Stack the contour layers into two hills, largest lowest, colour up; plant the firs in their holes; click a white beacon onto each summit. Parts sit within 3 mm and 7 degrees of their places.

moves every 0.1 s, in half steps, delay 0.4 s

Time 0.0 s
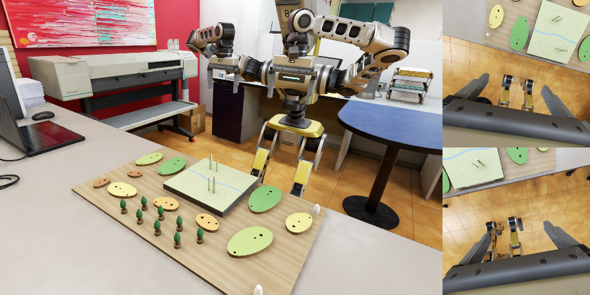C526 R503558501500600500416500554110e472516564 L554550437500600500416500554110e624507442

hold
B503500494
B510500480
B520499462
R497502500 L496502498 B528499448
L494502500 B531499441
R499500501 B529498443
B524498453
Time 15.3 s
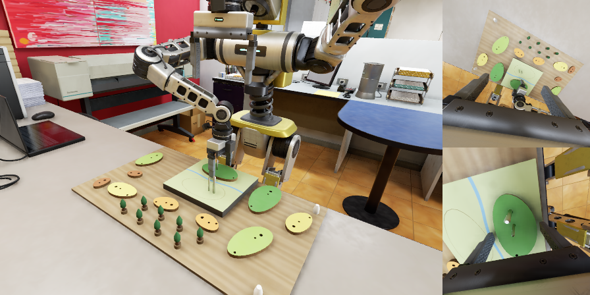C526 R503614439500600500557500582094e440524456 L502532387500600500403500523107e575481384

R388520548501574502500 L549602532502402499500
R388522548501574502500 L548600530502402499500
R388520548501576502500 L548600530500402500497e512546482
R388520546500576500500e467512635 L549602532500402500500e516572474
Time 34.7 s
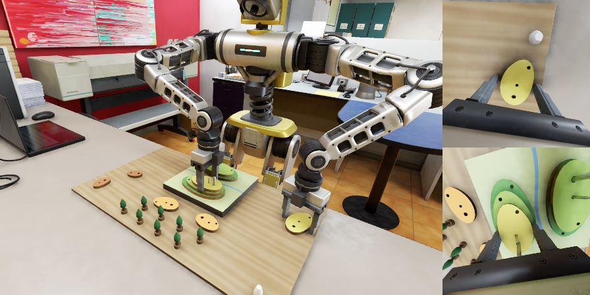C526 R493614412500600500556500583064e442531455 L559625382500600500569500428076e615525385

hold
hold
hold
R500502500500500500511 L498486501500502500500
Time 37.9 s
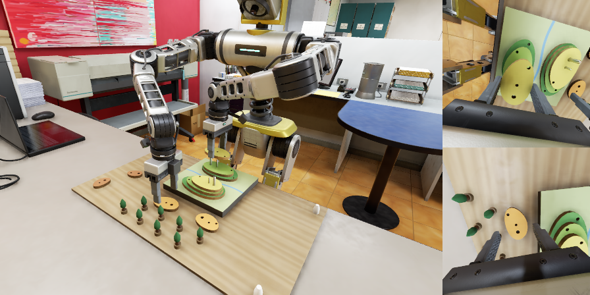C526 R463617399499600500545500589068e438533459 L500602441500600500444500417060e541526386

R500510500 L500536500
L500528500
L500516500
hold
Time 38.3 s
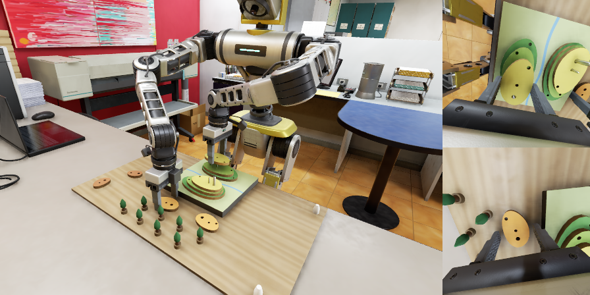C526 R463624399500600500545500589068e440536459 L500608441500600500443500418060e540529387

L500500500
R500500500500500500474
hold
hold
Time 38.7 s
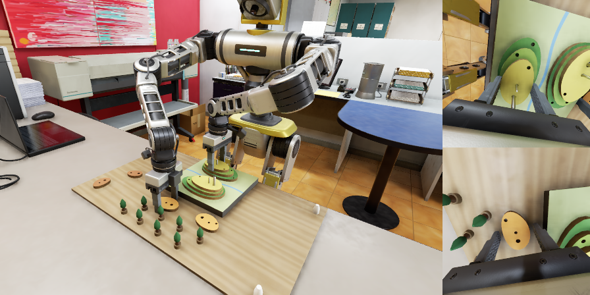C526 R463625399500600500545500589068e440537459 L500614441500600500443500418060e540532388

hold
hold
hold
L500500500500500500511
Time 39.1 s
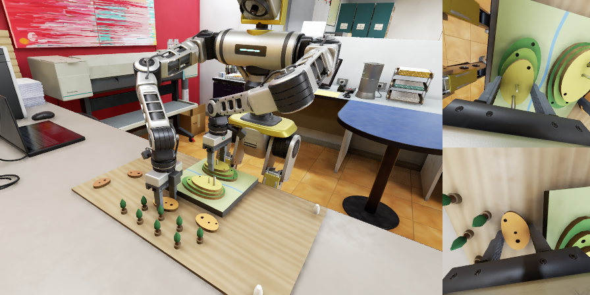C526 R463625399500600500545500589051e440537459 L500614441500600500443500418060e540532388

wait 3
L500492500
L500474500
L511454485
L529436461
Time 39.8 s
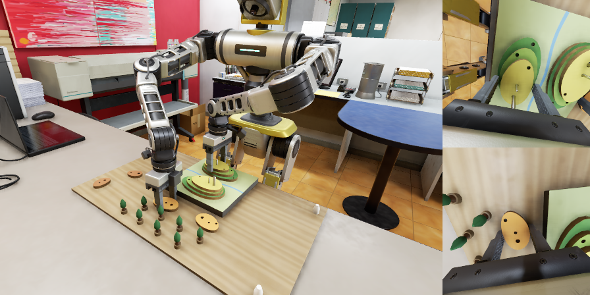C526 R463625399500600500545500589051e440537459 L500614441500600500443500418071e540532388

R500492500 L549440434500502500500
R500480500 L567466410499504498500e603454456
R508458502 L577486396499504498497e625458460
R523436509500502500500 L580492394502504499500
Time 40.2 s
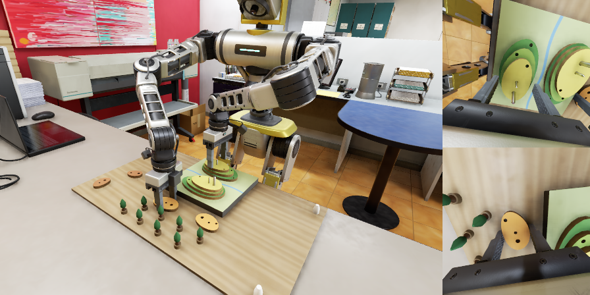C526 R463625399500600500545500589051e440537459 L501608440500600500443500418071e542529386

R544428518501506502500 L581490396502504499500
R571434529501508502500 L578490395499504498500
R590446535500510500500e507462485 L578490395499504498497
R595454536502512499500 L580490394499504498500
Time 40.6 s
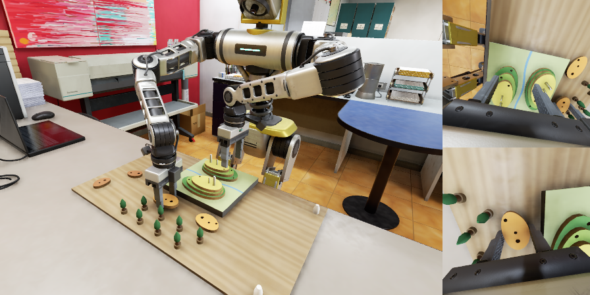C526 R464618399500600500546500589051e437532460 L516600419500600500441500419068e572517375

R586462533502510499500 L569494389500506500500e598488529
R573470528500508500500 L554498385500508500500
R550486519500506500500 L512506387499508498497
R527506511502504499500 L458518400499510498500
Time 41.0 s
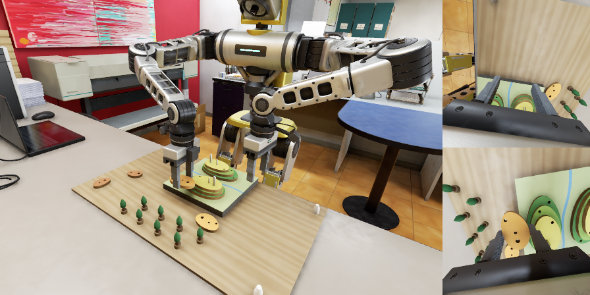C526 R478606404499600499550501586051e437525458 L532597399500600501439500421065e594514377

R509512503 L422526418497512499495
R503508501 L415526437497510499500
L436524459498508501500e424512485
L465526481
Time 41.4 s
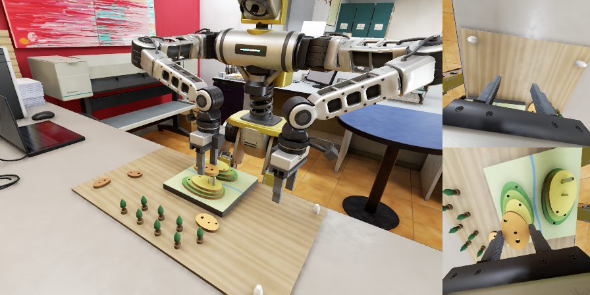C526 R493599411499600499556501583051e441522454 L542597374500600501436501424062e608513381

L484522494
hold
hold
hold
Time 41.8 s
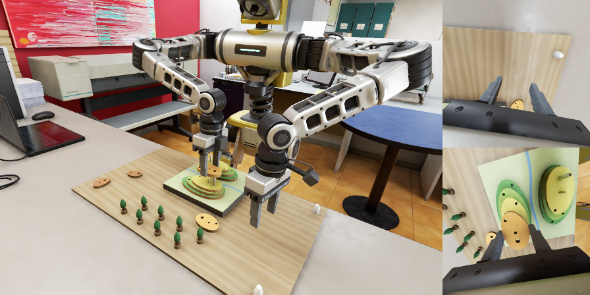C526 R495601411500600500557500582051e442523454 L527603360500600501430501429057e590516376

hold
R498508501
R499516503
R501520502
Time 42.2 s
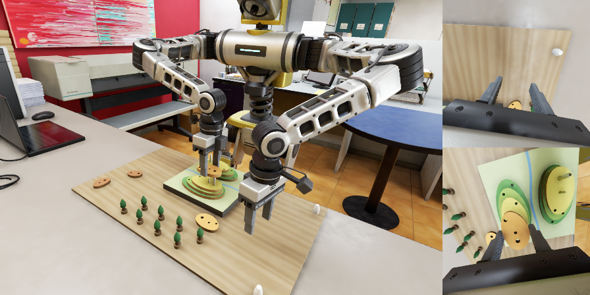C526 R495601411500600500557500582051e442523454 L525605359500600500430500429057e587517375

R502522499
R500526500
R500530500
R500528500
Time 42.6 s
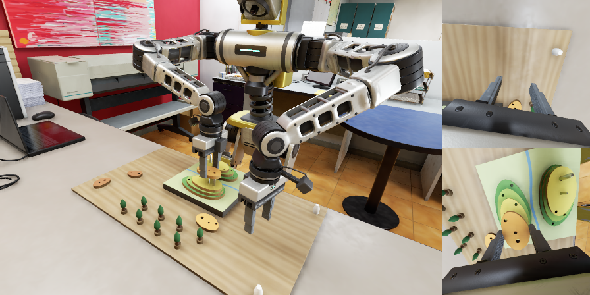C526 R495603411500600500557500582051e442524454 L525605359500600500430500429057e587517375

R500522500
R500512500
hold
hold
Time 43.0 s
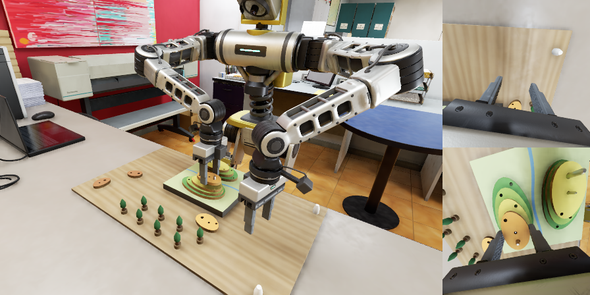C526 R495609411500600500557500582051e443527454 L525605359500600500430500429057e587517375

R500502500500500500511
hold
R500500500
hold
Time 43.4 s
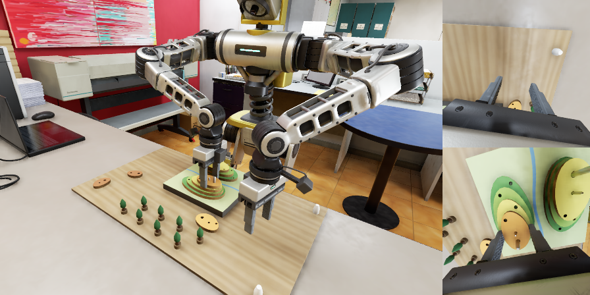C526 R495611411500600500557500582051e443529454 L525605359500600500430500429057e587517375

R500490500 L495502503
R500476500 L484506511
R493454500500496500500 L462512526
R480428502500490500500 L439520542
R447436508500476500500 L420526553
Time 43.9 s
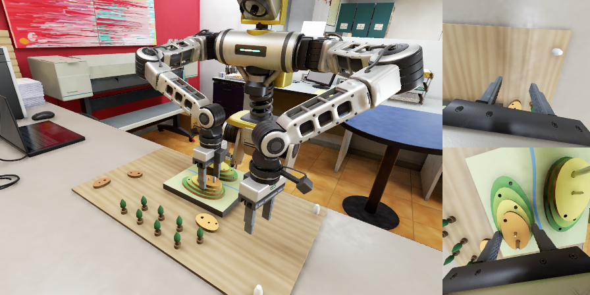C526 R495612411500600500557500582062e443529454 L525605359500600500430500429057e587517375

R410476514500456500500 L411528561
R385510516500442500497 L414526559
R378524516500440500500 L428524550e423516515
R380528517501440502500 L447518536500500500500
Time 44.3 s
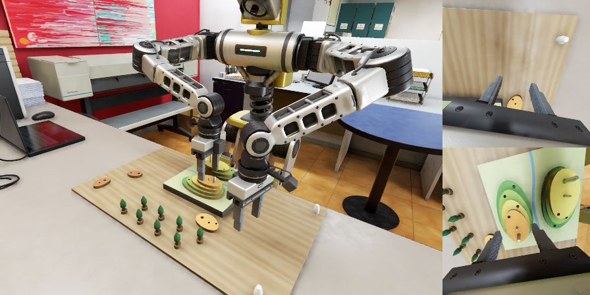C526 R493602411500600500554500584062e440523455 L517608365500600500430500429057e580519375

R379528518501440502500 L465510524
R379526518500438500500 L480506514
R379526518500438500500
R380526517501438502497
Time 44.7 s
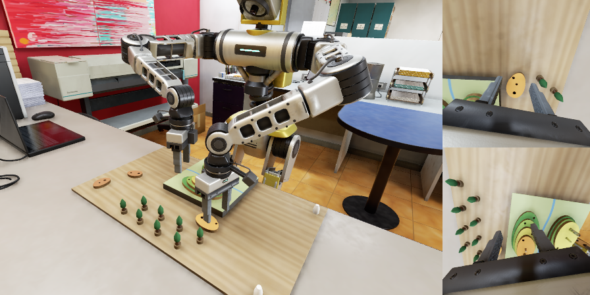C526 R470600415500600499518501598059e428520468 L499614377500600500430500429057e562524377

R380526517501440502500
R382526516500440500500
R388524517500442500500
R399522516500448500500
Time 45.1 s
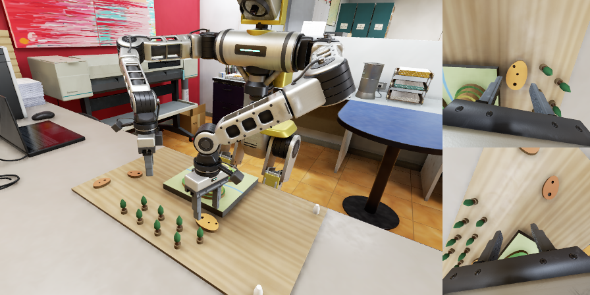C526 R443606418500600500472500596059e420522480 L494616381500600500430500429057e557525379

R418518511498458501500
R440512508499468503500
R462508505501480502500
R481504501500490500500
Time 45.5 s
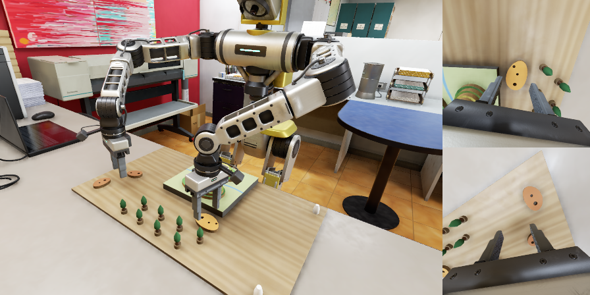C526 R418612422500600500434500575056e418526487 L494616381500600500430500429057e557525379

hold
R498500501
hold
hold
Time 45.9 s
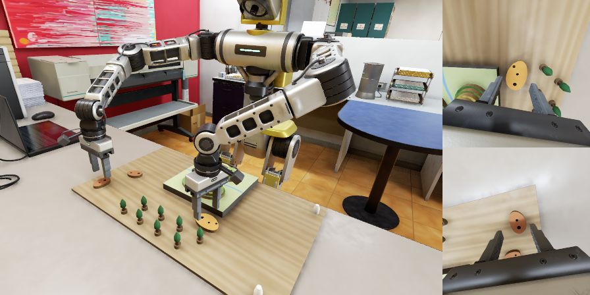C526 R404615424500600500417500556056e418529487 L494616381500600500430500429057e557525379

hold
R500508500 L500510500
R498520501 L500520500
R498534501e507512485 L500534500
R500540500 L499540498
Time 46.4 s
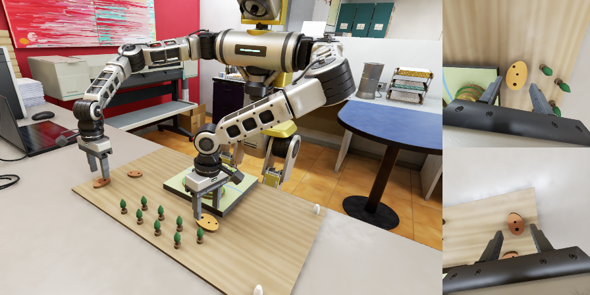C526 R403615424500600500417500555056e418529488 L494616380500600500430500429057e557525379

R500534500 L500534500
R501522502 L500520500
R500510500 L500510500
L500502500
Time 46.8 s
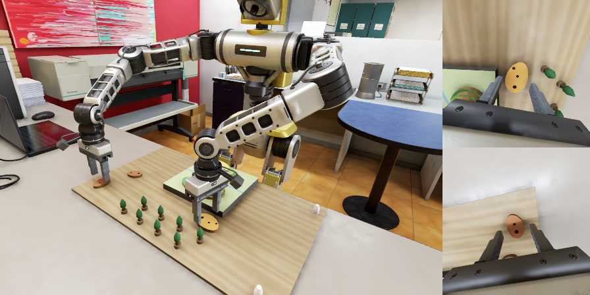C526 R403620425500600500417500555056e419531486 L494620380500600500430500429057e556528379

R500500500
R500500500500498500473 L500498500500500500481
L500500500
hold
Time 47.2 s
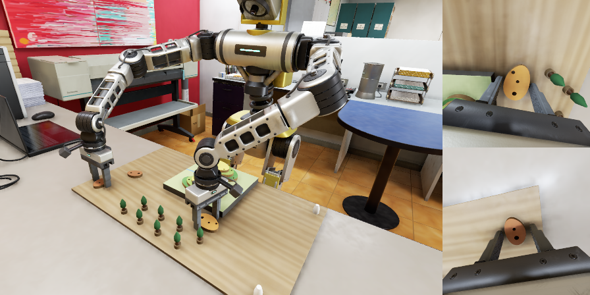C526 R403625425500600500417500555056e420534484 L494625380500600500430500429057e555531380

hold
hold
hold
L500486500
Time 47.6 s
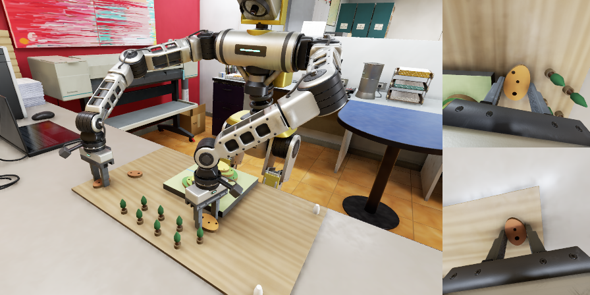C526 R403625425500600500416500554039e420534484 L494625380500600500430500429048e555531380

L499468503
L501440512500498500500
L502418528
L504414555500496500500
L505426581502492499500
L506442600501492497500
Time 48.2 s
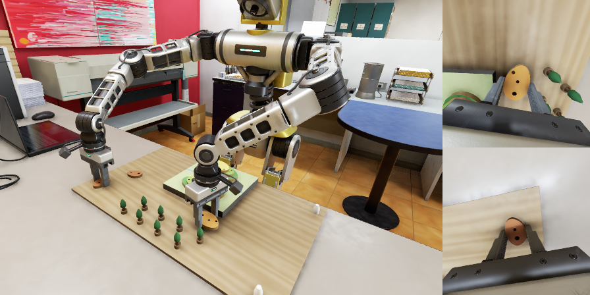C526 R403625425500600500416500554039e420534484 L494622381500600500430500429048e556529380

L507458609501492497500
L509474615500490500500e463480513
L507486616500490500500e455488516
L507500616502490499500e445504523
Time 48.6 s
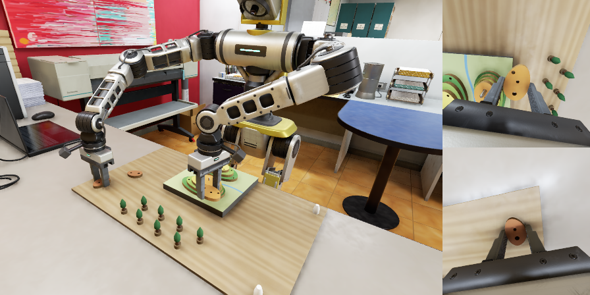C526 R403625425500600500416500554039e420534484 L495603395500600500433500426048e557516378

L507512612502490499500e439514528
L507514598500492500500e445516526
L504512580501494502500e452514526
L503512554
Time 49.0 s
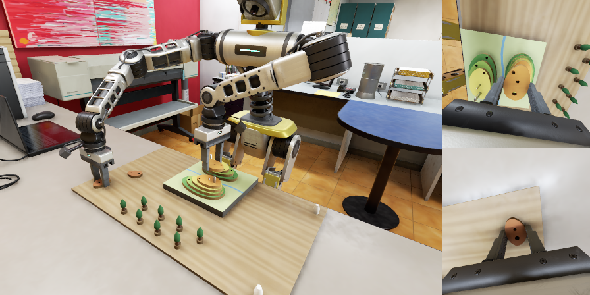C526 R403625425500600500416500554039e420534485 L497598420500600499438500421048e548514382

L502506530500498500500
L502502513500498500500
hold
L500500500
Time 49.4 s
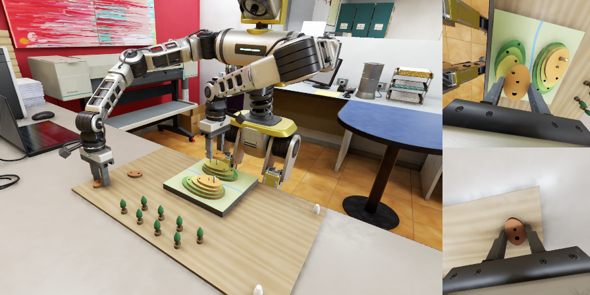C526 R403625425500600500416500554039e420534484 L498600438500600500442500418048e539516387

hold
hold
L500508500
L500516500
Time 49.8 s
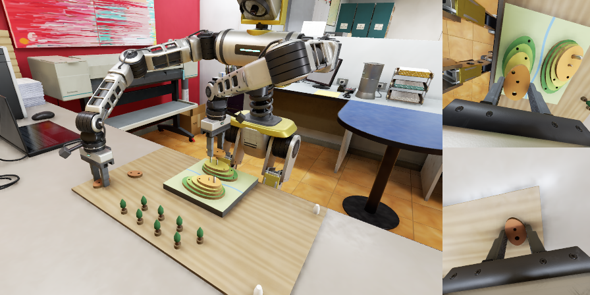C526 R403625425500600500416500554039e420534484 L498601442500600500443500418048e536518388

L500520500
L500522500
L500526500
L500530500
L500528500
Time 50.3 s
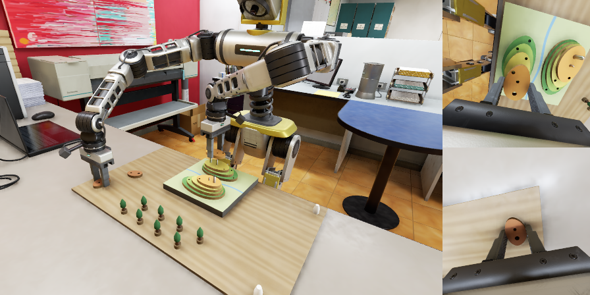C526 R403625425500600500416500554039e420534484 L498603442500600500443500418048e536519388

L500522500
L500512500
hold
hold
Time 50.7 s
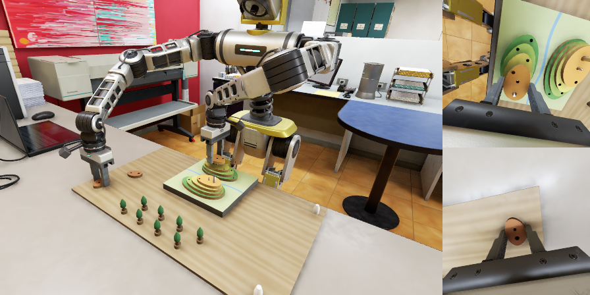C526 R403625425500600500416500554039e420534484 L498609442500600500443500418048e535523389

L500500500500500500511
hold
hold
hold
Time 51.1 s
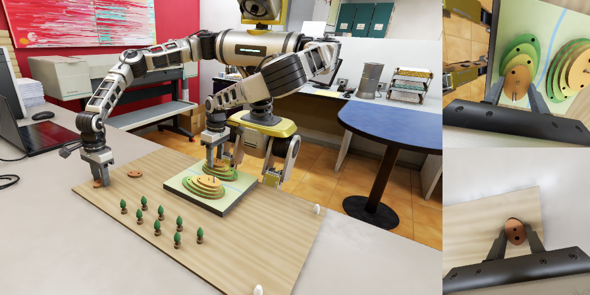C526 R403625425500600500416500554039e420534484 L498611442500600500443500418048e535524390

R503492501500502500500 L500492500
R504478499 L500476500
R522468497500510500500 L501452487500506500500
R554466490500526500500 L504428463498518501500
R583470486500540500500 L508434431497536502497
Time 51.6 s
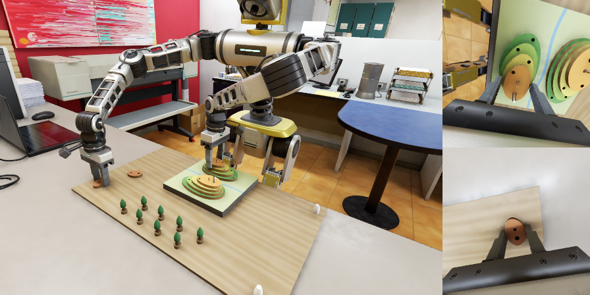C526 R403625425500600500416500554039e420534484 L498612442500600500443500418059e535524390

R603472484500550500500 L514470398494554502500
R615472484500556500500 L517500377492564503495
R618472481502558499500 L517512369491566501500
R618474481502560499500 L517516369488568501495e570482478
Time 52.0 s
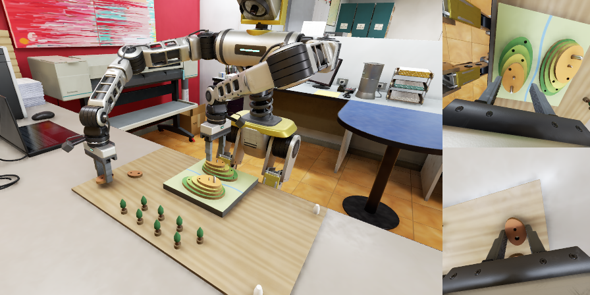C526 R408619424500600500422500563039e419529486 L498601439500600499438499421059e539517387

R617474483500560500500 L515516370488568501500e560486485
R617474483499558498500 L515514370490568500494
R618474481499558498500 L517514369489568498500
R618474481500558500500 L516514372486566497495e550516492
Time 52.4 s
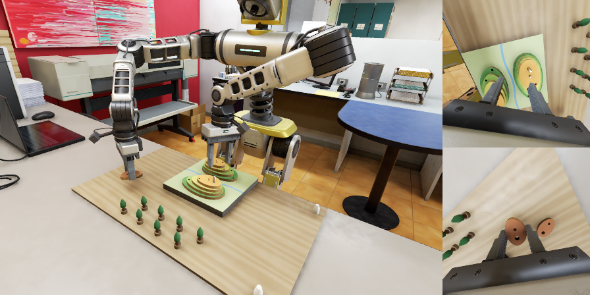C526 R433613420499600500453500588039e419525483 L502599414496600495410495456051e555511379

R617472483500558500500e543492439 L515514378486564497500e541524493
R614474482499558498500e548492440 L514514390488558496500e529520497
R610476483499554498500 L512510409491548497500
R595480486500548500500 L508506434491536497496
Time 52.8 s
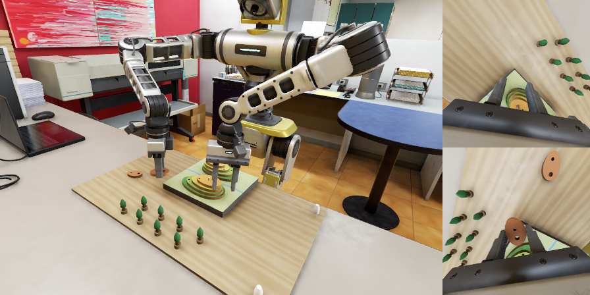C526 R458607416500600500495500600039e425523473 L505602385493599490400493506040e569509376

R579484487500540500500 L506504459493522497500
R553494492500528500500 L502502479496512498500
R529510497499514498500
R512516499 L499500498
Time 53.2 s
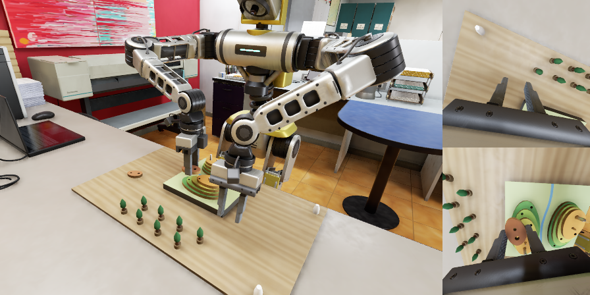C526 R483601412499600500536500593039e435522460 L509605361490598486412498547035e576513375

hold
R499500498500502500500
hold
hold
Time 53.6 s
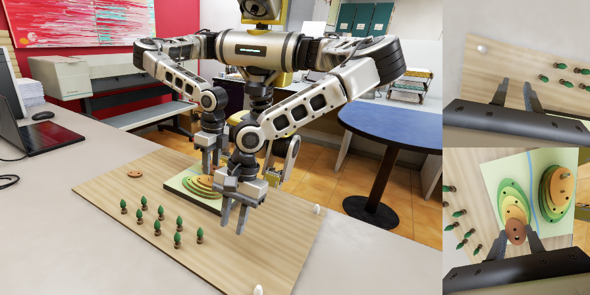C526 R496601410500600500556500583039e443524453 L509605355489598484417500556031e576514375

R500500500
hold
hold
R500510500
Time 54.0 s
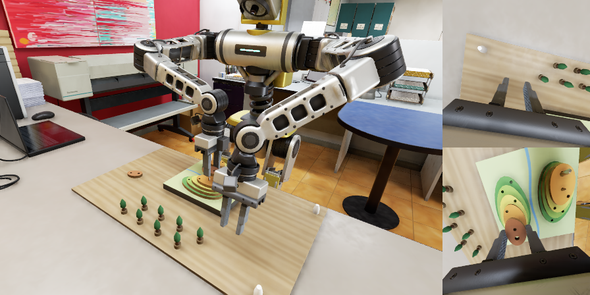C526 R496601410500600500556500583039e443524453 L509605355489598484417500556031e576514375

R500518500
R500524500
R500526500
R500526500
R500522500
R500512500
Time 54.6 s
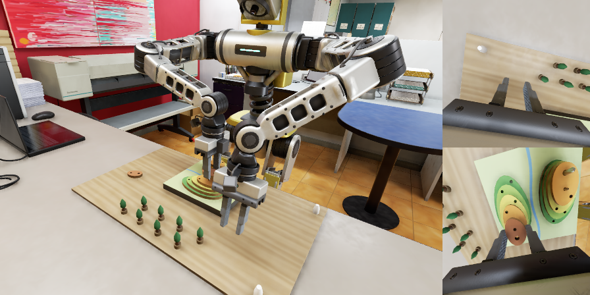C526 R496605410500600500556500583039e443526453 L509605355489598484417500556031e576514375

hold
hold
R500502500500500500512
hold
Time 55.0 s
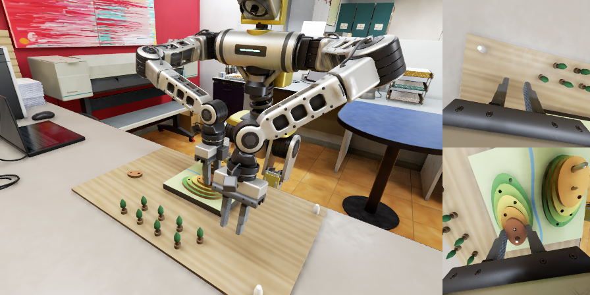C526 R496609410500600500556500583039e444528453 L509605355489598484417500556031e576514375

hold
hold
R500490500 L493502505
R500472500 L481504511
R488450504500498500500 L460506523
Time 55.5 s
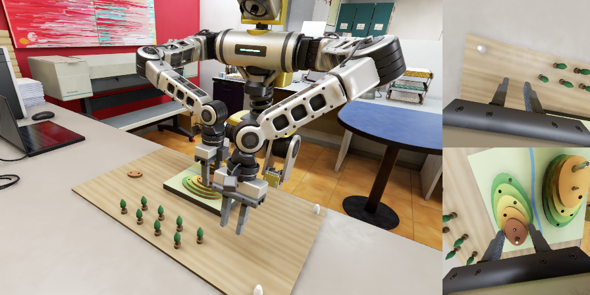C526 R496609410500600500556500583051e444528453 L509605355489598484417500556031e576514375

R467430513500494500500 L435510535
R436446527500486500500 L415514546
R405492539502480499500 L404514551
R385528548502476499500 L409514551
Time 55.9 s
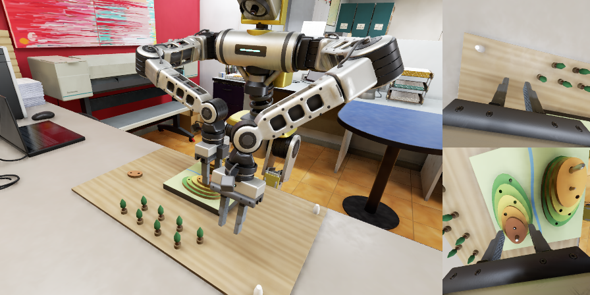C526 R496606410500600500556500583051e444527453 L507606356489598484417500556031e574514375

R382538550500476500500 L423512543
R383538552501476502500e446500584 L444508531e447512522
R383538549501476502500e455498582 L463504521e465502517
R383538549500476500500e462500582 L481502511
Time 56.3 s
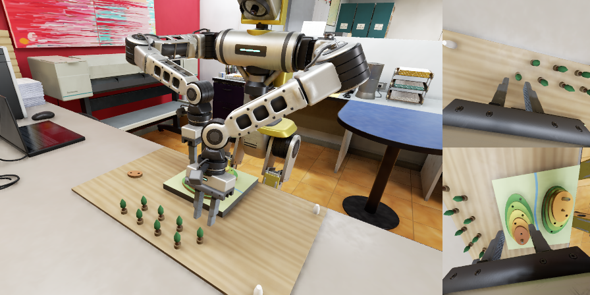C526 R480598417500600500546500589051e428521467 L488609367489598484417500556031e554520379

R382538550500476500500e470504579 L492502503
R391534546500476500500 L498502501
R406530540501480502500
R428524530501484502500
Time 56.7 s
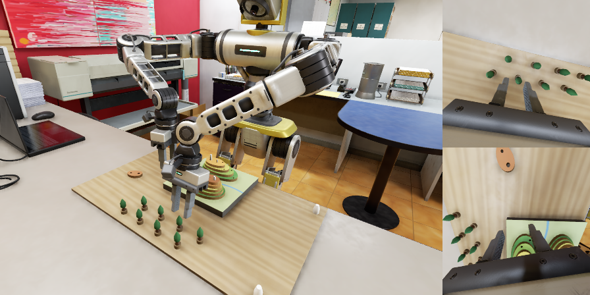C526 R454606428500600500529500596051e418521486 L477610373489598484417500556031e545521383

R452516519500490500500
R475508510500496500500
hold
hold
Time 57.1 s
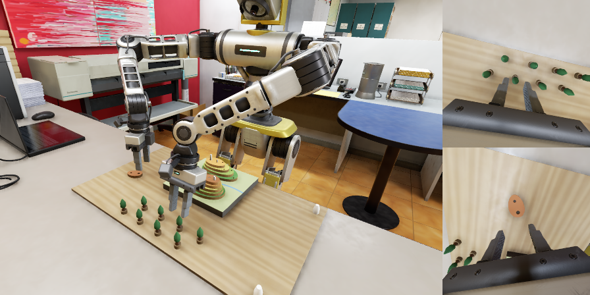C526 R433613437500600500515500599051e415522496 L476611374489598484417500556031e545522383

hold
hold
hold
R500510500 L500518500
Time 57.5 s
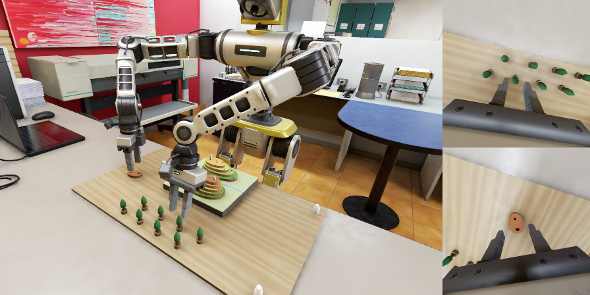C526 R427615439500600500510500599051e414523500 L476611374489598484417500556031e545522383

R500520500 L499538498
R500534500 L499542498
R500542500 L502534499
R500534500 L500520500
R500520500
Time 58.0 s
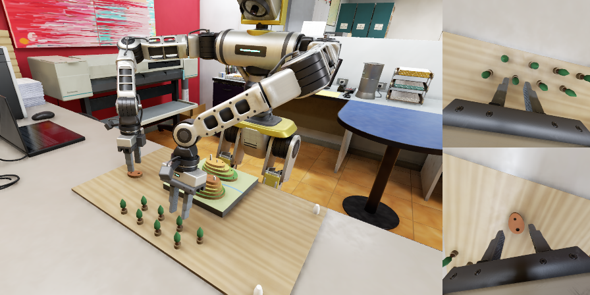C526 R427617439500600500510500599051e414523500 L476613374489598484417500556031e545522383

R500510500 L500500500
L501500502501500502500
hold
L500500500500500500476
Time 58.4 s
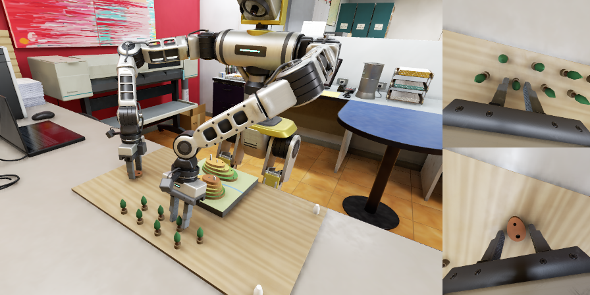C526 R427624439500600500510500599051e415527497 L476620373489598484417500556031e543528385

hold
hold
hold
R498500501500500500477
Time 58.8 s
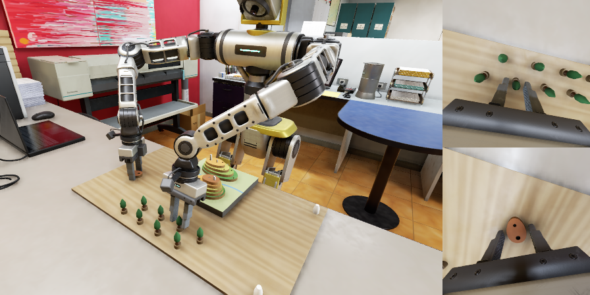C526 R427625439500600500510500599051e415528497 L476620373488598484417499556031e544528384

hold
R500500500
hold
hold
